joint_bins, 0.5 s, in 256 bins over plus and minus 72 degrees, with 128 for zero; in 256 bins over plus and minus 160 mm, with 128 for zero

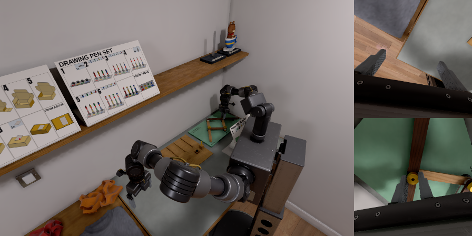R joints 88 74 -105 64 -74 7 31, 421 -694 67, 0 0 -100, -77 63 -1, 22. L joints -21 139 21 108 -65 39 135, 447 449 360, 0 0 -100, 0 -100 0, 110. Torso joints 720. Base. Camera 7 826 1201, 42 -69 -59, -87 -49 -4

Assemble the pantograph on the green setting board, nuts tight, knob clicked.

124 128 134 127 126 126 161 1 128 128 128 128 128 128 128 255 128 128 128 128
